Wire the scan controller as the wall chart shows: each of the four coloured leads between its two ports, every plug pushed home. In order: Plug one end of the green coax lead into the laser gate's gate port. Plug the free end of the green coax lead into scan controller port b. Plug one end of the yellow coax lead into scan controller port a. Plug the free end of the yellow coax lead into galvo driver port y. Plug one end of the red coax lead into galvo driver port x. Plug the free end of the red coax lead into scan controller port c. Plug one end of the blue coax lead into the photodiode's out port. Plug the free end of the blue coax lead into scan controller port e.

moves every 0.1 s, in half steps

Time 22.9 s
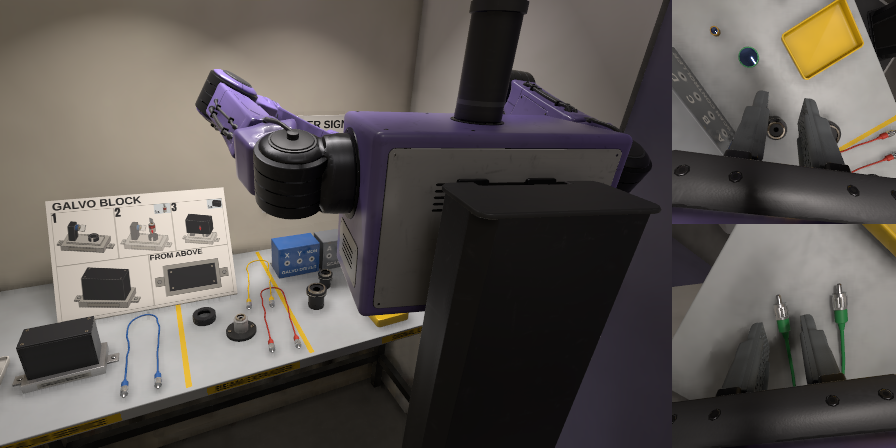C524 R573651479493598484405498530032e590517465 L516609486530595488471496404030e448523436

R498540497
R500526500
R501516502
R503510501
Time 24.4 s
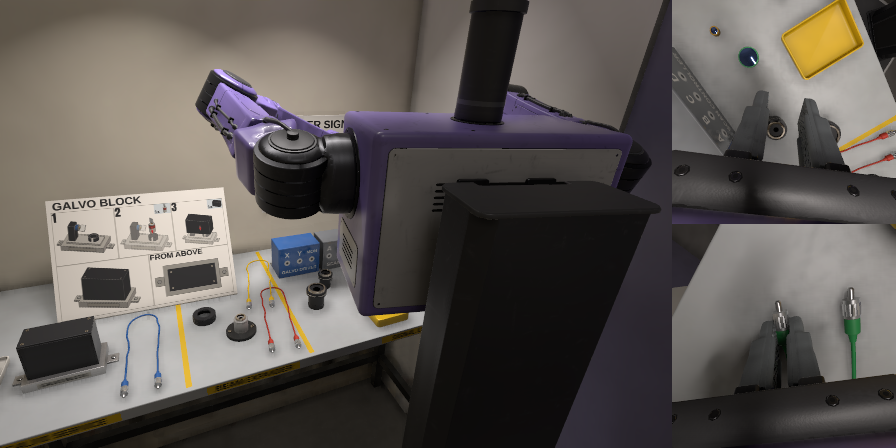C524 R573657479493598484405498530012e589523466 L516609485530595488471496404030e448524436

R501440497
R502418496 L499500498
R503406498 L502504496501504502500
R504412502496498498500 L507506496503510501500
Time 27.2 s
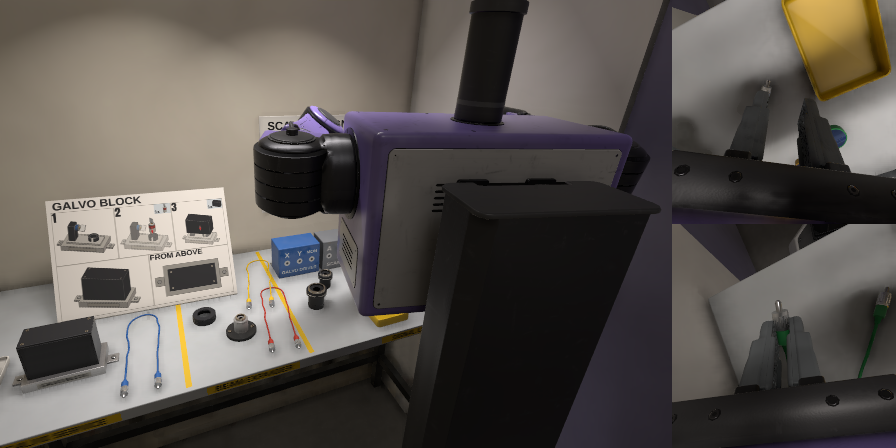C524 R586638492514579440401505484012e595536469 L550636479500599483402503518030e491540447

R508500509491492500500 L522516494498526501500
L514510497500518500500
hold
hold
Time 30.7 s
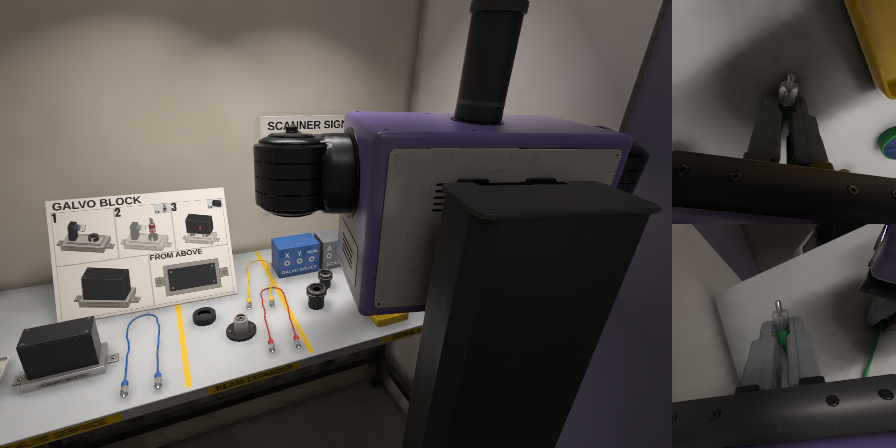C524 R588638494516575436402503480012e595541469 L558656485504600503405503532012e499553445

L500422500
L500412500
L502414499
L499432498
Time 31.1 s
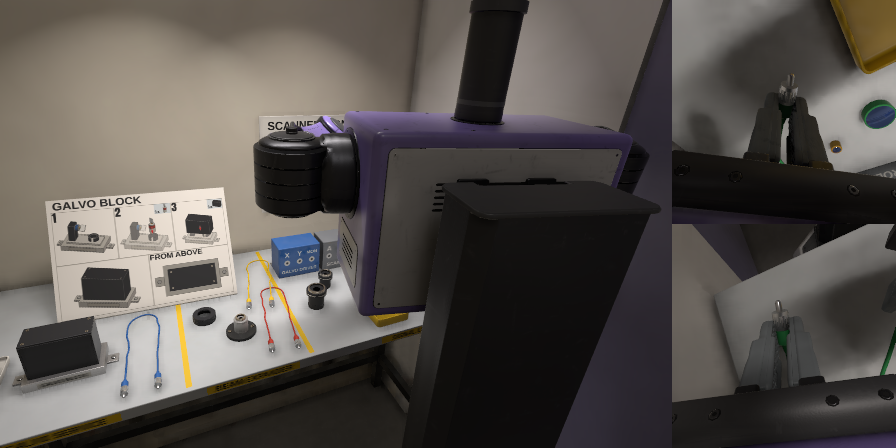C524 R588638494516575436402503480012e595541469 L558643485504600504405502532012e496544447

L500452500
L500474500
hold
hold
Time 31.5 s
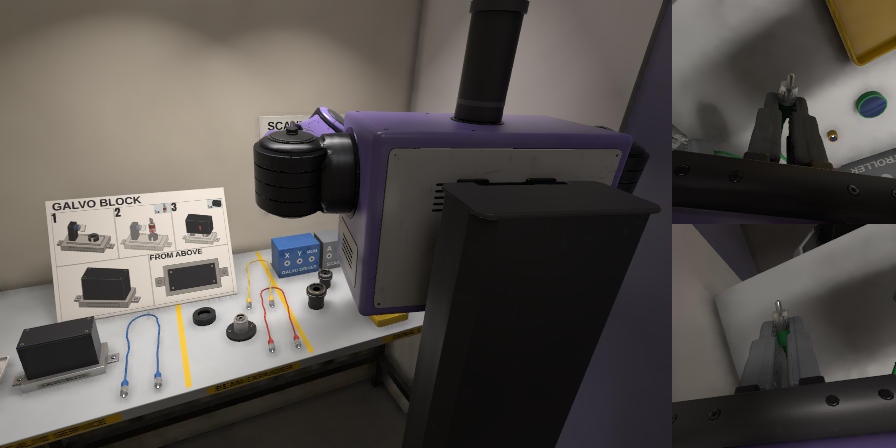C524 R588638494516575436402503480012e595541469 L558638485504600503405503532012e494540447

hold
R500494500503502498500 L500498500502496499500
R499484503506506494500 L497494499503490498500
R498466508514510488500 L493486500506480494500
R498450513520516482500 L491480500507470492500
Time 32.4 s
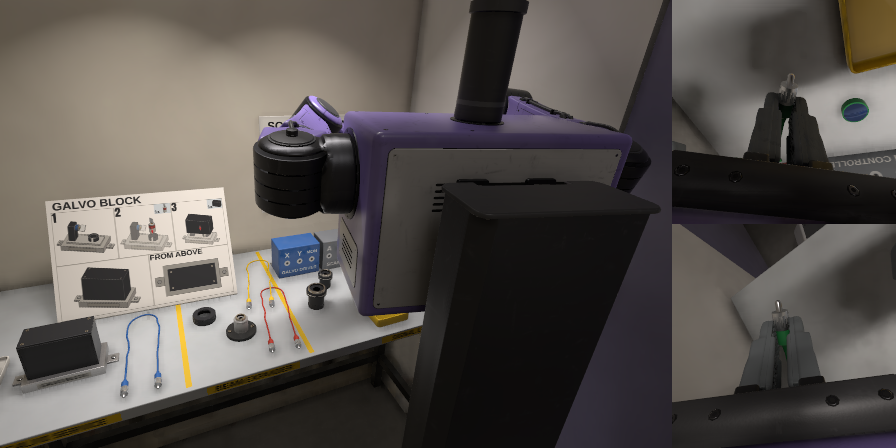C524 R587627497518582446402518494012e592524467 L556634486509599510401508509012e488534447

R498422520531530478500 L488470502506454483500
R496422521532530479500 L489468504506454483500
R498422520530530480500 L489468504505454481500
R498422520531530482500 L489468504505454481500
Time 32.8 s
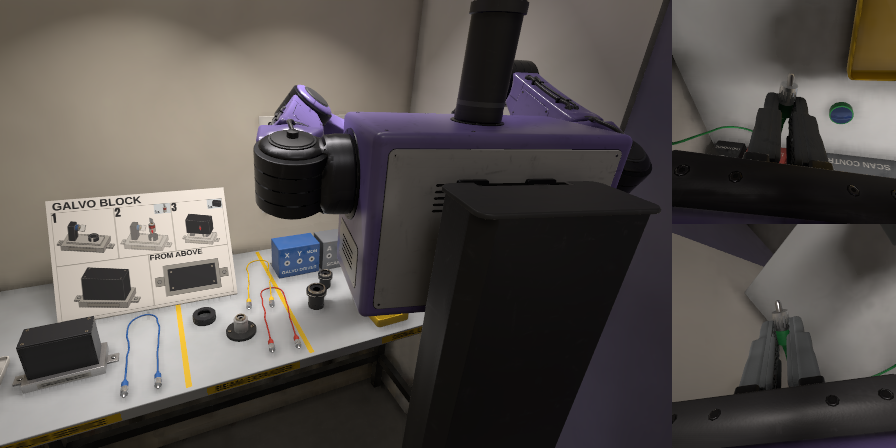C524 R587615500521589458405529515012e589510462 L554629486515598516403517484012e482529447

R499422522531532482500 L489468504504454479500
R498422520532532484500 L489468504504454479500
R499422522532532484500 L488466502501456478500
R499420522533532486500 L486466503501456478500
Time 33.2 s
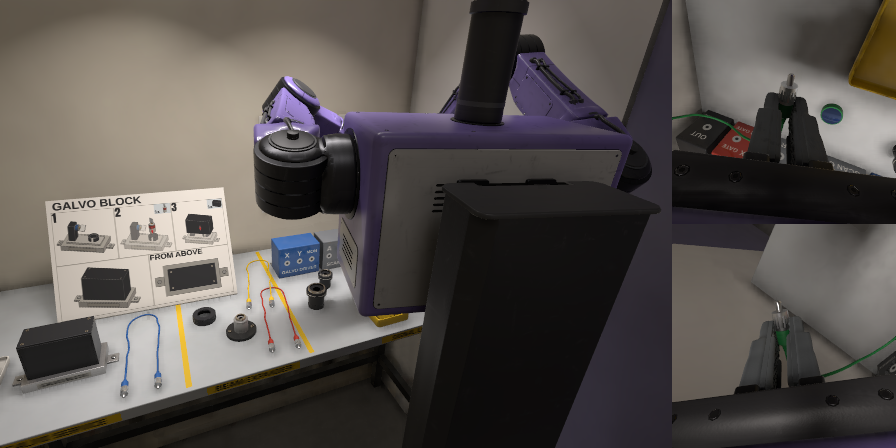C524 R587601504524593472414533539012e585499454 L553624486521595524414530458012e476526446

R499420522532532487500 L488466502500456477500
R499420522532534488500e491450452 L490468503502456476500
R500422521531534489500e501454458 L490470503500456475500
R500426521532532491500e504456459 L491472505500458475500
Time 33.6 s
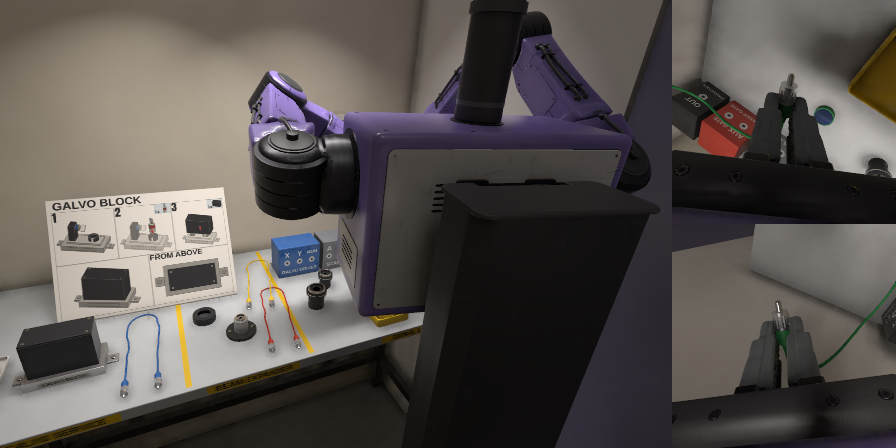C524 R587588507526595485425530559012e583491447 L551619486527591530431540439012e470524445

R499434519528528493500e504462463 L491476505499464478500
R500442516524524493500e508470470 L492478502501470481500
R498456513519518496500e508478477 L492484502499478487500
R500470507512512498500 L496488500500484491500
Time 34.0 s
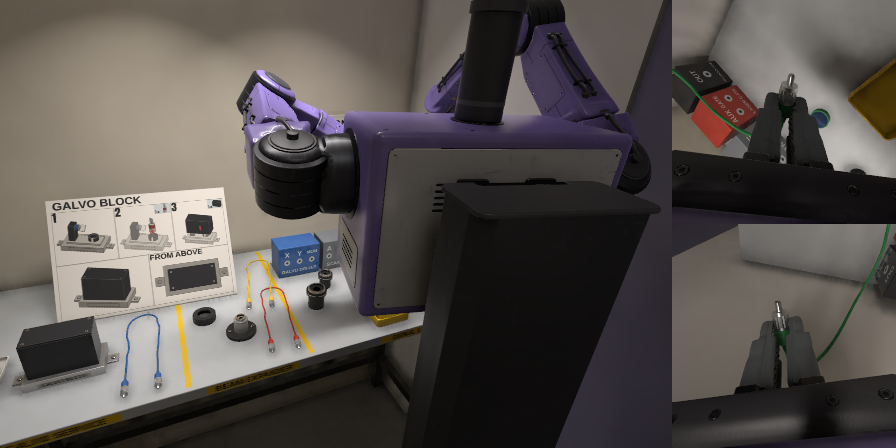C524 R586578509528596494436523573012e584486441 L550615486531588535449547428012e465524443

R500484504
hold
hold
hold
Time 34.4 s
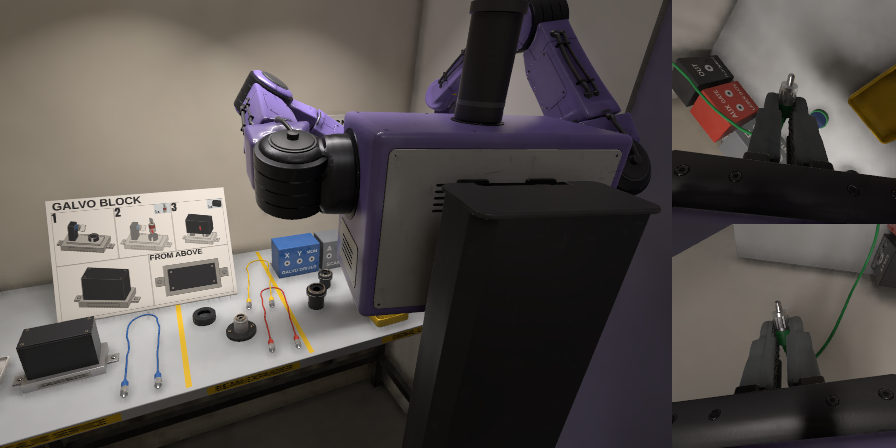C524 R587576510529596497438521576012e584485440 L550614487531588536452547426012e464524443

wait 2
R497500499503504501500 L497500499498496497500
R497500502503508501500 L496498500495492496500
R493500504506514503500 L491498500489482493500
R491502505507520505500 L489498501482474489500
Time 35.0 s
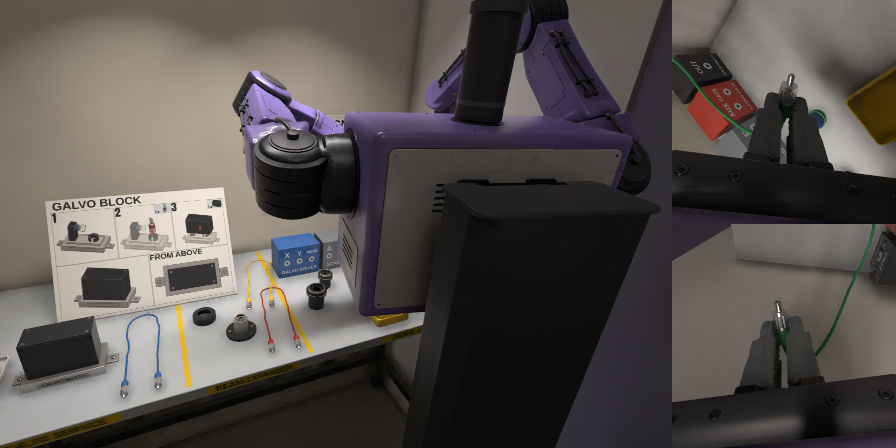C524 R586576510528596497441520578012e583485440 L549614487531588536456547423012e463524443

R490502506509526508500 L486496503479466487500
R490502506509530508500 L484496504476462486500
R488502507510530510500 L484496504474460487500
R489504509510532510500 L484496504474458487500
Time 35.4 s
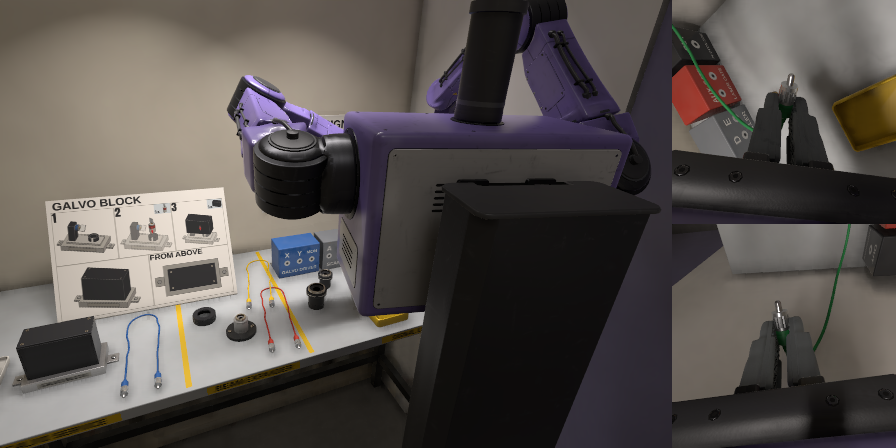C524 R584577511523597498452513587012e583485440 L547614487531590531476539411012e460526442

R489504509510532510500 L486496503474458487500
R489504509508532509500 L485496502474458487500
R488502507508532509500 L484496504473458490500
R488504507508532509500 L483496503473458490500
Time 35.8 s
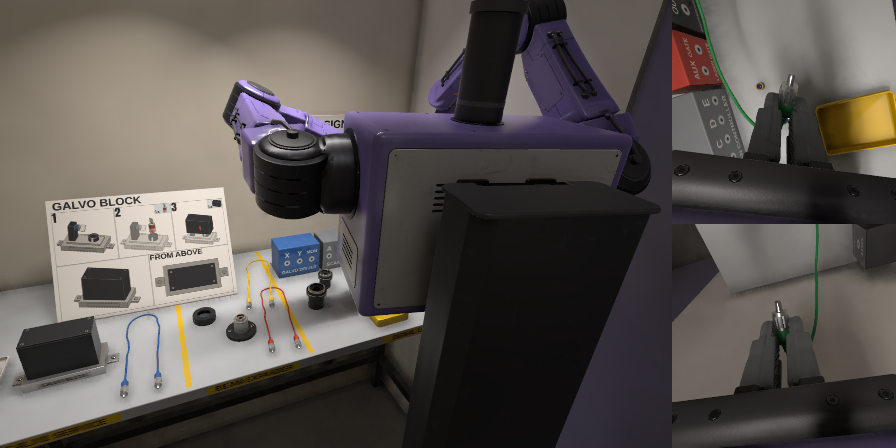C524 R583577512519598499466507594012e583485440 L545613487531592525497528404012e458528442

R490504506509532511500 L483496503473456490500
R491504508509532511500 L483496503474456492500
R490502506507532512500 L483496503474456492500
R489502509506534510500 L484496504475456493500
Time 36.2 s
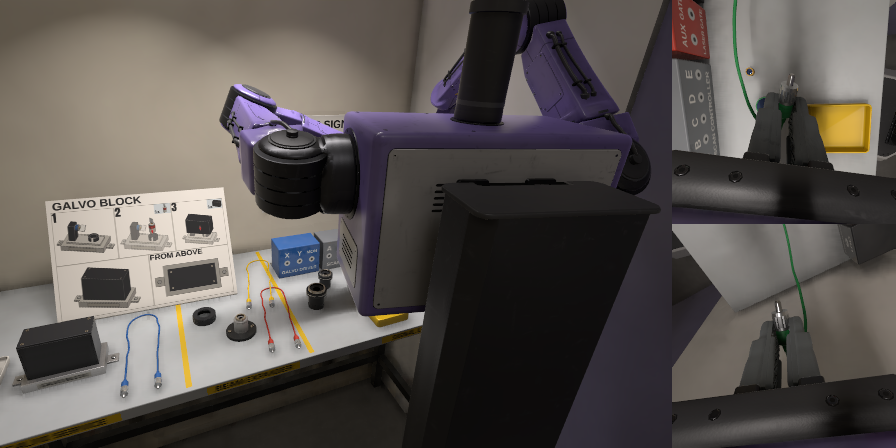C524 R581578513512599501485501599012e583485440 L543612487531593519524511404012e457530442

R488504507506534510500 L484496504475456493500
R489504509506532510500 L484496504475456493500
R488504507504532511500 L484496504474456494500
R490502506504532511500 L484496504475456496500
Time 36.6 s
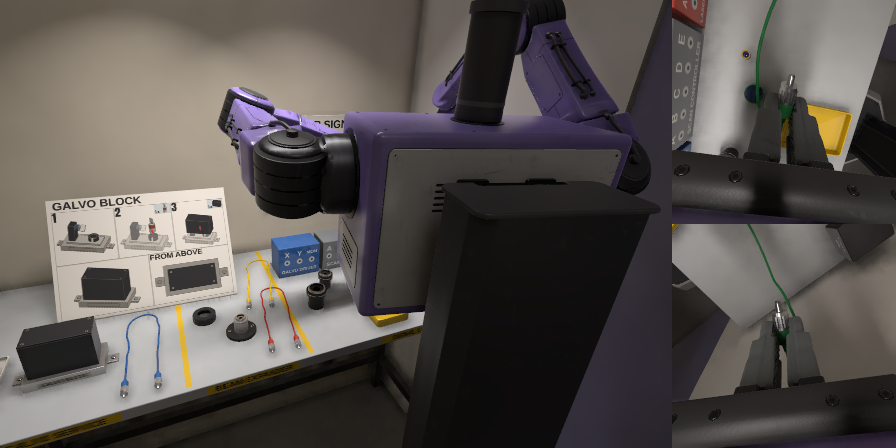C524 R579579514507600502501498600012e583485441 L541611488530594514544499410012e456531441

R490502506504534511500 L485496502475456496500
R490502506503532510500 L483496503476456498500
R490504506501532511500 L483496503476456498500
R487508505501532511500 L481498506476456498500
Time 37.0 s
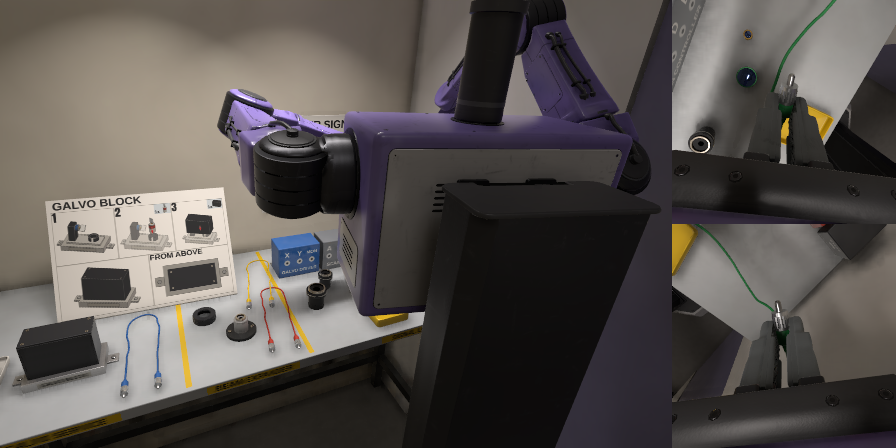C524 R577579515501600503522497598012e583485441 L538610489529595507567485427012e455532441

R484518509501534511500 L478500510477456500500
R483528514501536511500 L476506514479454503500
R480544518501536511500 L471512521480454505500
R481558523503536510500 L467520526482452508500
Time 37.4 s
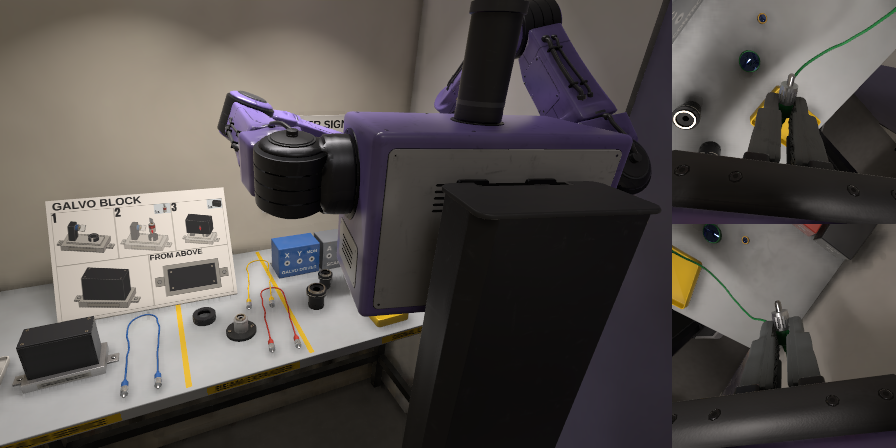C524 R574582517496600504538498592012e583487443 L536610490528596503581478446012e456532442

R477570525503536510500 L462524531484452509500
R476576527502538508500 L460526534487452510500
R475578528500538509500 L458528535487452510500
R475580528500538509500 L456530536488452511500
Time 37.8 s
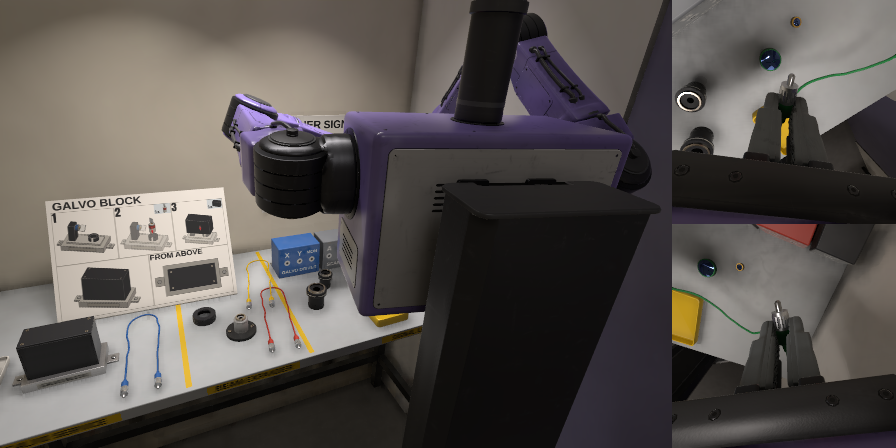C524 R570595521492600506558500581012e581494449 L529615497523597501594478475012e458534442

R474580527500536509500 L458530535490452510500
R474580527500536509500 L459530537491450512500
R473580525500538509500 L459528537491450512500
R474580527500538509500 L459528537491450512500
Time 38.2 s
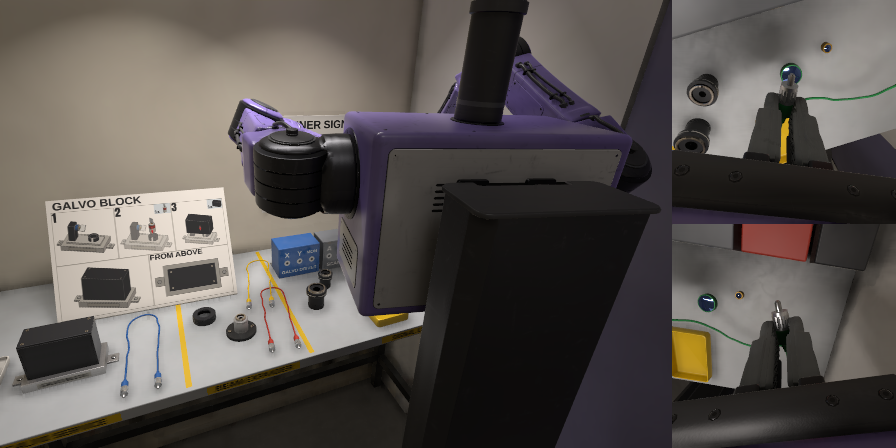C524 R566608526489599508574503568012e579503455 L523620503517599500599483502012e461536444

R473578525500538509500 L461526536493452511500
R473576525500536509500 L460526534494454510500
R475566521500532509500 L464524530494458510500
R478556517500526509500 L468520525495464507500
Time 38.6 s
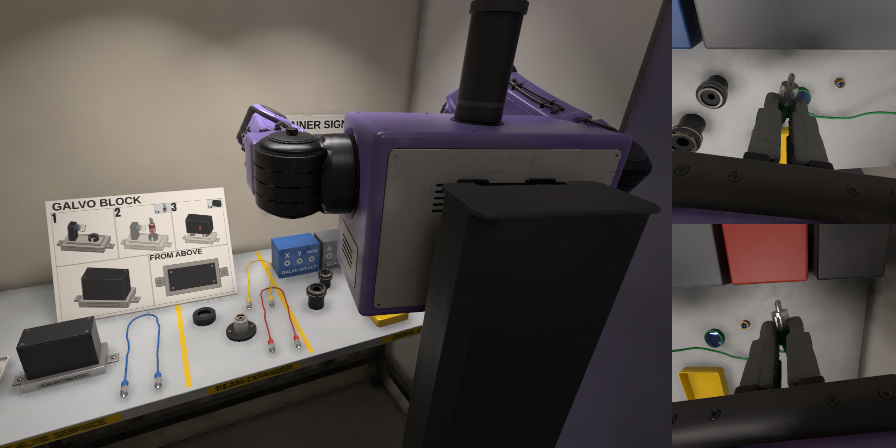C524 R561620530486598510586508551012e577514459 L516624509511599500595490529012e464539445

R485540513500520507500 L479516519497474506500
R491526508500514504500 L484510512498482504500
R496514505 L492506507499490503500
L497502502
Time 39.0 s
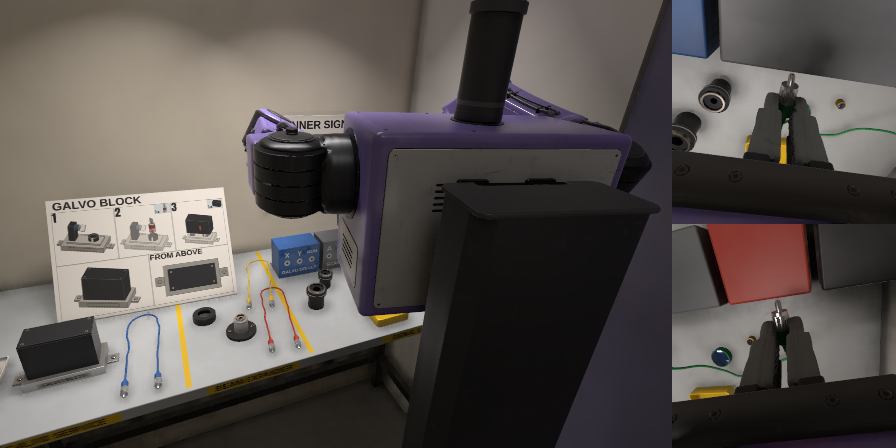C524 R559626532483598511590510543012e577519461 L513626512508600499591493540012e466541446

hold
hold
R503508494 L504508491
R509520488 L507520480
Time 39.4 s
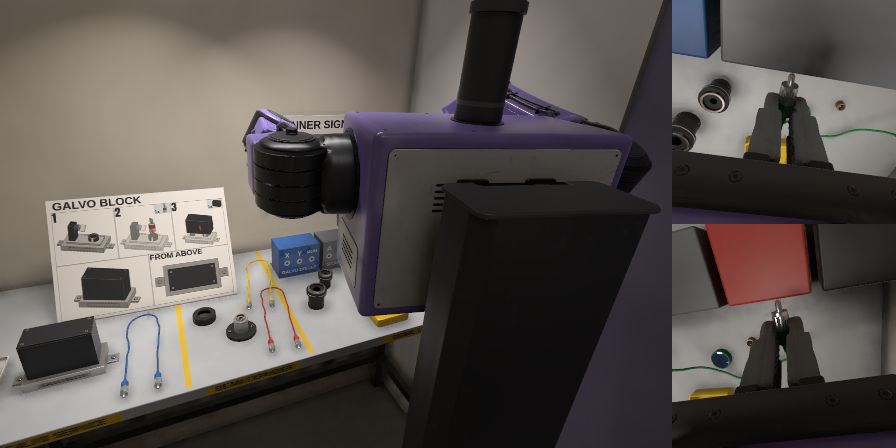C524 R559626531484598511590510543012e577519461 L513627512508600499591493541012e467541446

R511542480 L513544467
R514562476 L514564460
R510580481 L512584468
R506590490 L504590484
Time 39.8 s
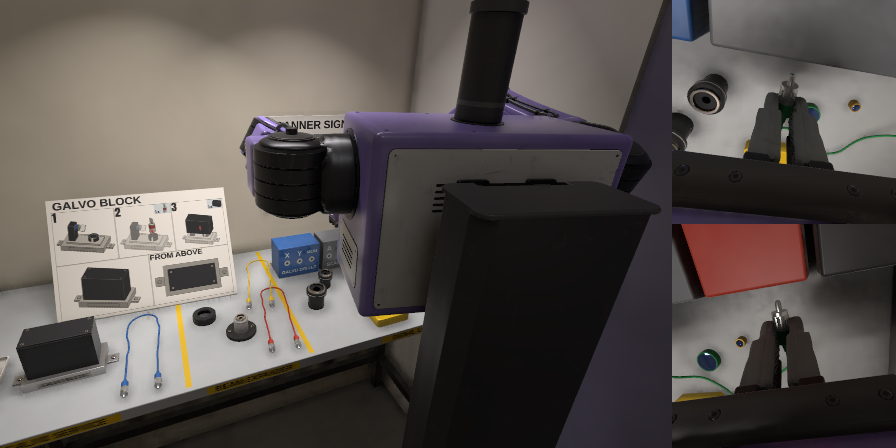C524 R561634528484598511590510543012e578522462 L515635507508600499591493541012e465545445

R501580502 L501582497
R498562508 L497564506
R495536515 L494538513
R494518517 L492516518
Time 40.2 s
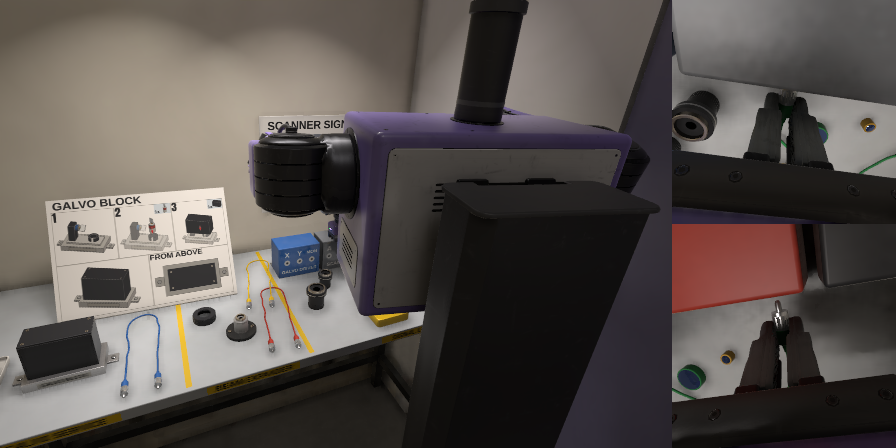C524 R561646529484598511590510543012e579532464 L515647507508600499591493541012e469552445

R491506521 L491504521
R490502522 L491500524
R491498524 L490500522
R489500520 L488500523
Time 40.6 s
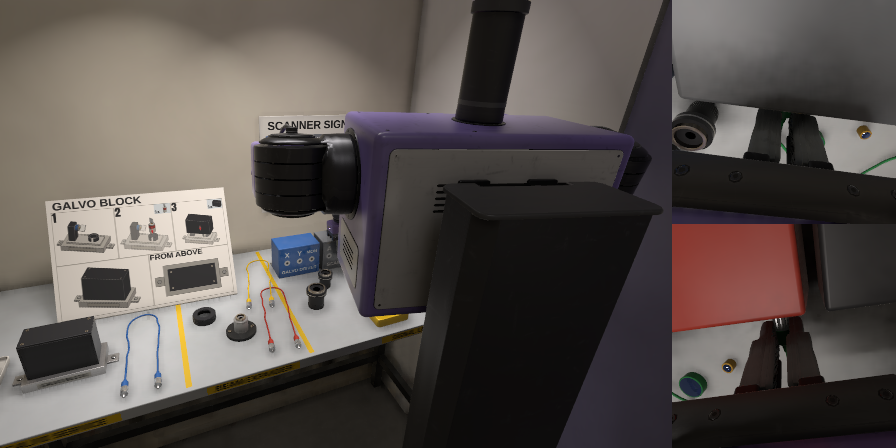C524 R560646532484598511590510543012e579536465 L514647510508600498591493541012e472554445

R490500519
hold
hold
R492500514 L492500514
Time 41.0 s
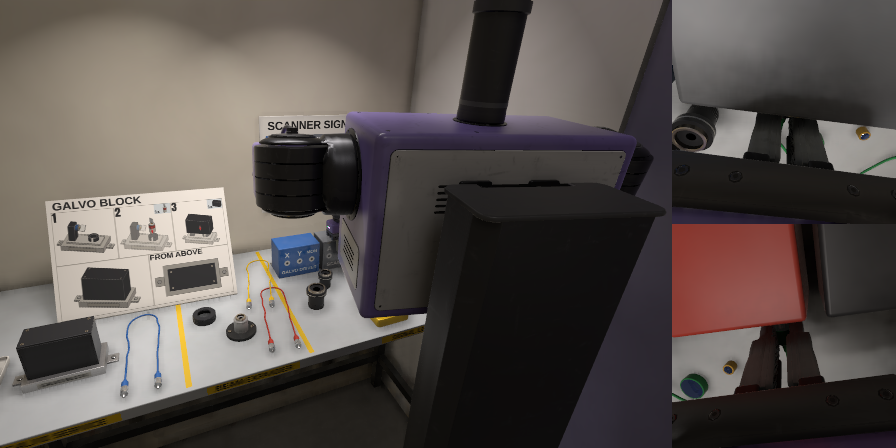C524 R559646533484598510590510543012e579538465 L514647510508600498591493541012e473555445

hold
hold
L493500511
R494500510 L491500512
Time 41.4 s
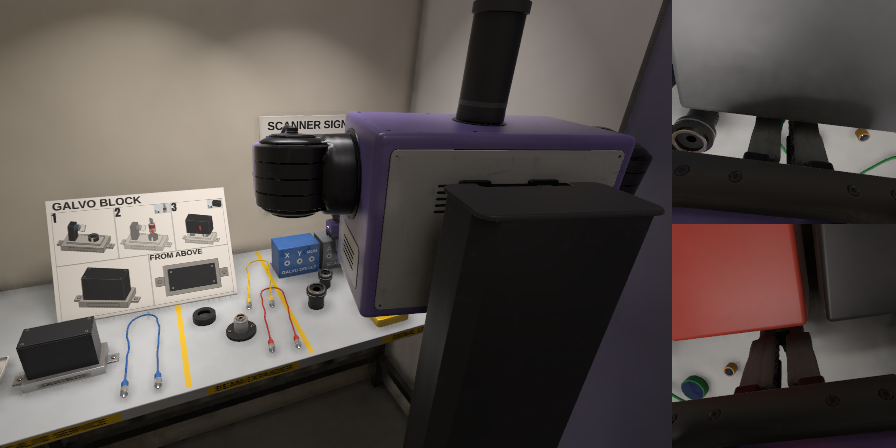C524 R559646533484598511590510542012e579538465 L514647511508600498591493541012e473555445

R493500516 L489500518
L490500519
R493500516 L490500519
R495500512 L493500511
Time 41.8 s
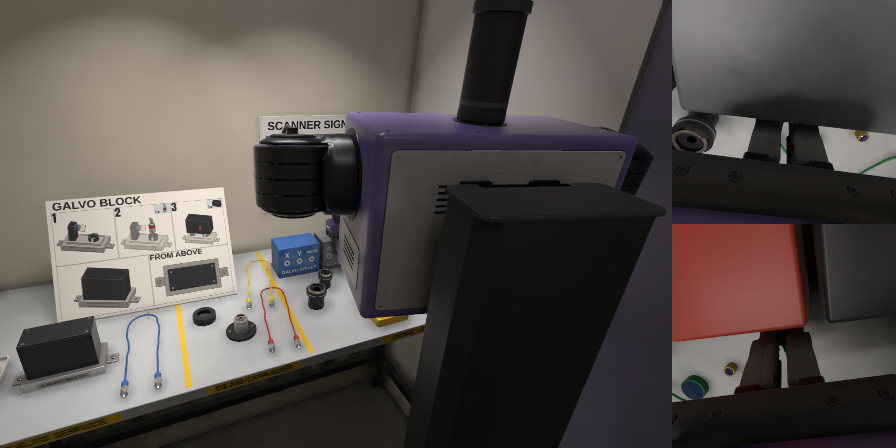C524 R559646533484598510590510543012e579539465 L513647511509600498591493541012e474556445

R500500500 L498502501
R503500494 L501502495
L500502493
hold
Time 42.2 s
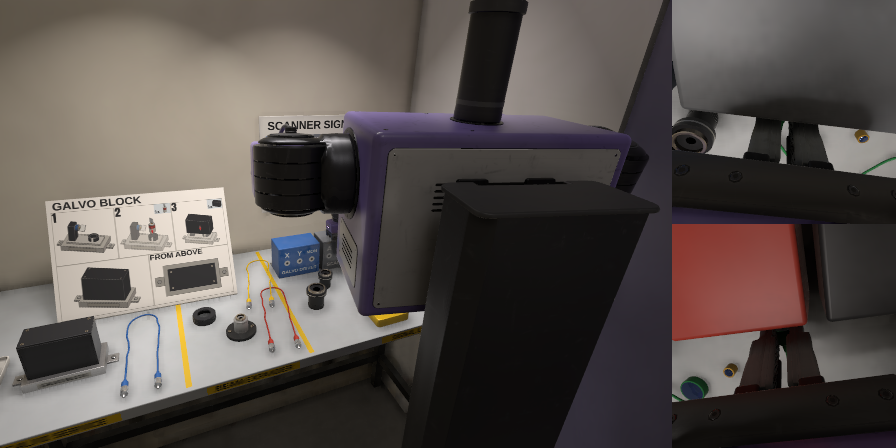C524 R559646533484598512590510543012e579536465 L513647511508600499591493541012e472554445

hold
L499500494
R502500496 L501500495
hold
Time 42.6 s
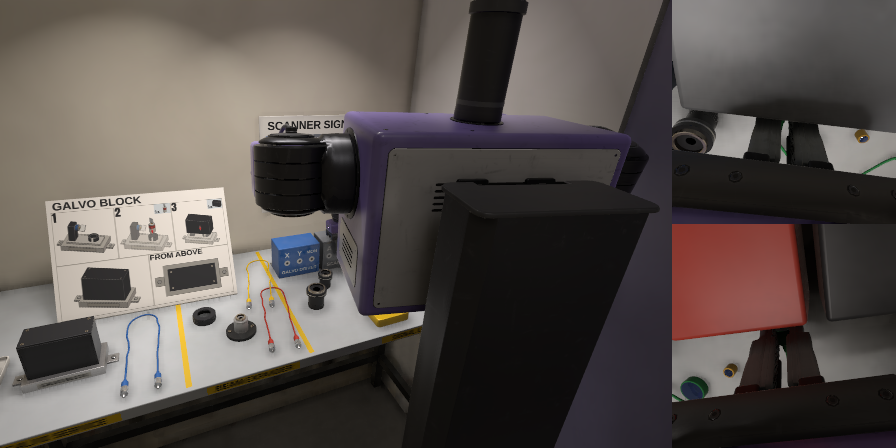C524 R559646533483598512590510543012e579536465 L513647511508600500591493541012e472554445

hold
R503500494498500501516 L501500495497500499516
hold
L498498497
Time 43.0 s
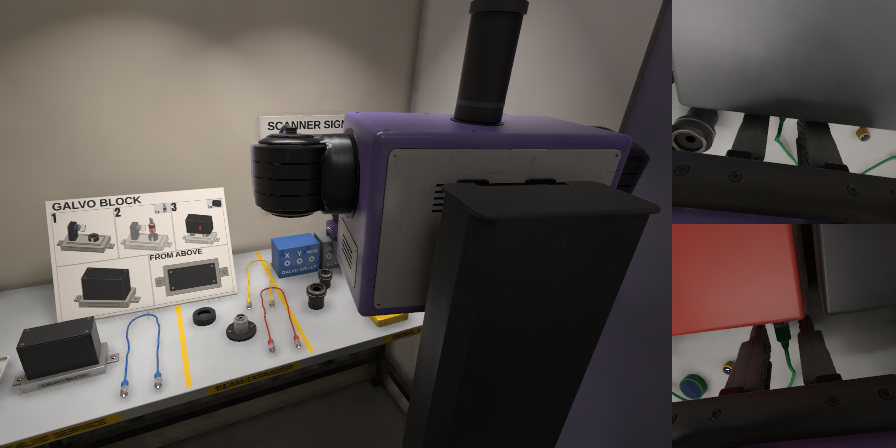C524 R560646532483598511590511543028e579536465 L514647510508600499591493541028e472555445

R498498501 L499498498500500500500
R498498501 L497498499
R498486501 L500488500
R500468500 L500470500
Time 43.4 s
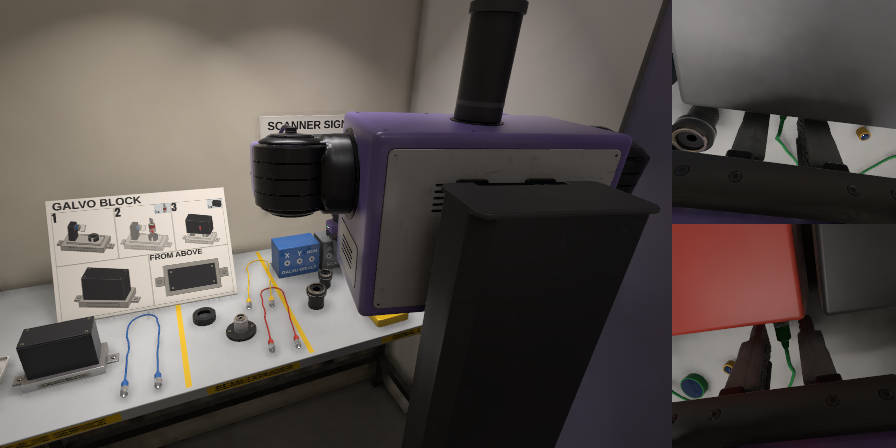C524 R560645532483598511590511543028e579536465 L514647510508600499591493541028e472554445

R500438500 L501440497
R499414498500500500497 L501414497500500500497
R490406499502496503507 L495402499502504499507
R476416495501492506500 L489406497503512501500
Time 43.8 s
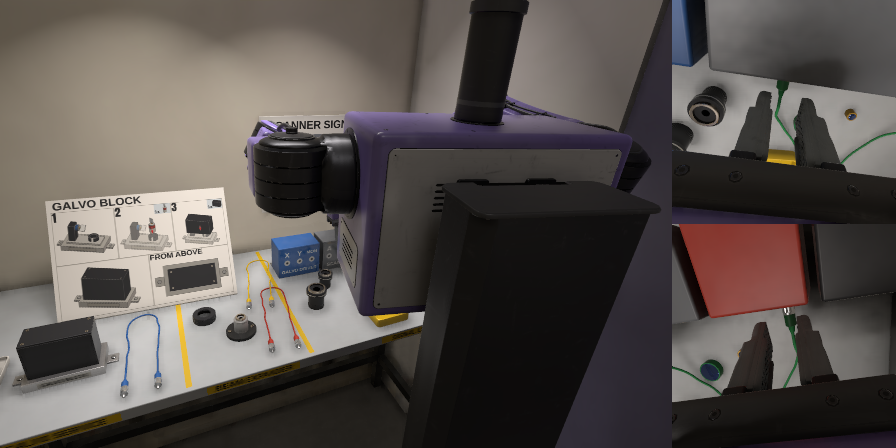C524 R559635533483598512590511543025e579526463 L514636510508600499591493540025e467546445

R456442491503486514500 L480424493507522500500
R437466490506480522500 L474440487510534501500
R422484489507476528500 L468454484513540502500
R412488488509472532500 L466460480514546504500e449454479
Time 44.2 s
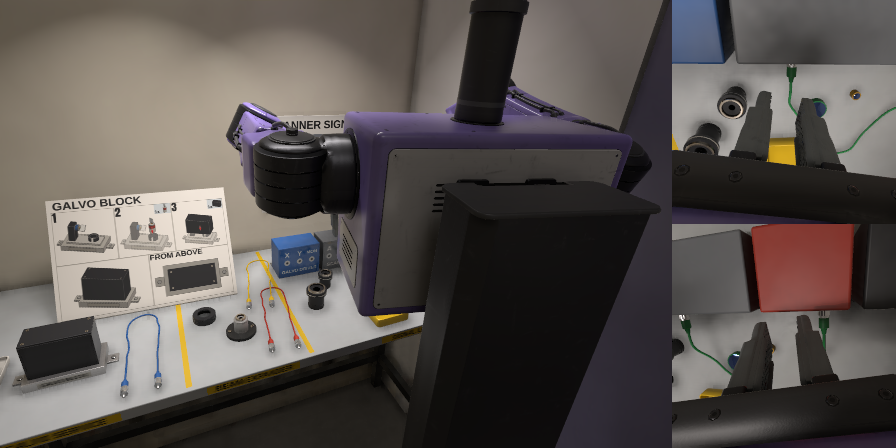C524 R551627531472595512584518551025e581520463 L510625508508600503596491526025e459538443

R407490486512472532500 L466462480516548504500
R407488486514472533500 L465462479515548505500
R409490485515474535500 L464460477515548505500
R410490484517474534500 L464460477515548505500
